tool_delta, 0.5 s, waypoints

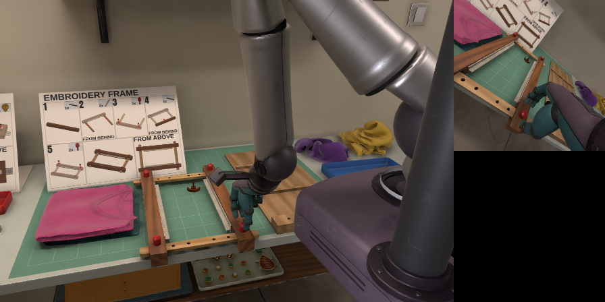R 44 469 677, -1 100 2, -27 -3 96, 36, tips 15 21 124, 24 72 125, 6 72 125, -10 40 66, -22 39 60. Base. Camera 538, 1 40 92, 100 -2 0

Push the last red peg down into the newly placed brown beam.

R500501487500500500501t500499500i500500500m500500500r500501499l501500498 B500500500
